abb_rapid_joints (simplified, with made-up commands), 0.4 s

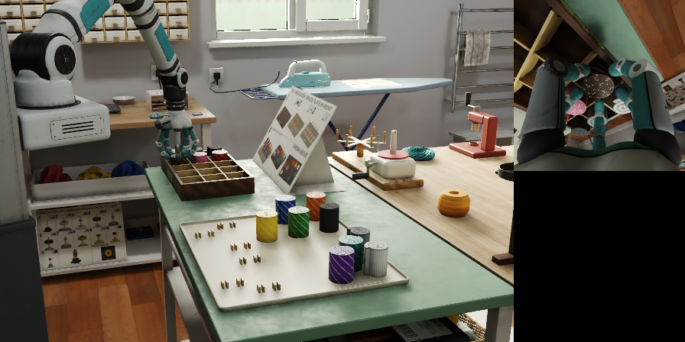R joints -31 52 91 0 36 -32, 555 298 878, 0 0 -100, 45 89 0, 57, tips 0 -36 146, 34 -11 147, 21 29 147, -22 30 147, -35 -11 146. Torso joints 780. Base. Camera -382 -1441 1396, 56 78 -28, 81 -59 -1
MoveAbsJ [-31.0,52.1,91.4,0.1,36.3,-32.4], v10, fine, tool0;
g_MoveTo 56.8;
Set_thumb [0.0,-36.3,146.3];
Set_index [34.5,-11.3,146.6];
Set_middle [21.5,29.2,146.7];
Set_ring [-21.6,29.5,146.5];
Set_little [-35.3,-11.1,146.2];
Set_torso [780.0];
Set_base [0.0,0.0,0.0];

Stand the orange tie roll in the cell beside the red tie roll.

MoveAbsJ [-27.0,45.6,96.3,0.1,38.0,-33.9], v150, fine, tool0;
g_MoveTo 61.4;
Set_thumb [0.0,-39.3,146.3];
Set_index [37.5,-12.3,146.6];
Set_middle [22.5,31.2,146.7];
Set_ring [-22.6,31.6,146.5];
Set_little [-37.3,-12.0,146.2];
Set_base [-0.1,0.1,0.0];
